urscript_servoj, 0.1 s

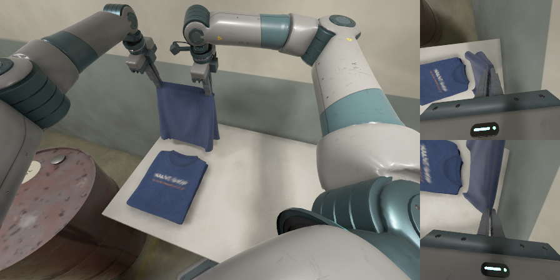R joints 105 45 -94 106 -99 99 -165, 651 -310 1229, 26 -27 -93, 65 -67 37, 5. L joints 99 -10 -87 35 94 -76 -91, 818 -145 1230, 26 -27 -93, 65 -66 37, 7. Torso joints 846. Base. Head -28 47. Camera 131 -38 1570, 60 -32 -73, -47 -88 0
servoj([1.8391, 0.7868, -1.6410, 1.8560, -1.7324, 1.7334, -2.8851]) # right
rq_move(245) # right
servoj([1.7223, -0.1686, -1.5132, 0.6038, 1.6327, -1.3236, -1.5892]) # left
rq_move(242) # left
set_torso([0.846])
set_base([0.000, 0.000, 0.0000])
set_head([-0.4877, 0.8194])

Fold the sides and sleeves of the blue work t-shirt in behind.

servoj([1.8395, 0.7879, -1.6411, 1.8584, -1.7342, 1.7332, -2.8845]) # right
rq_move(255) # right
servoj([1.7225, -0.1676, -1.5135, 0.6072, 1.6317, -1.3222, -1.5863]) # left
rq_move(245) # left
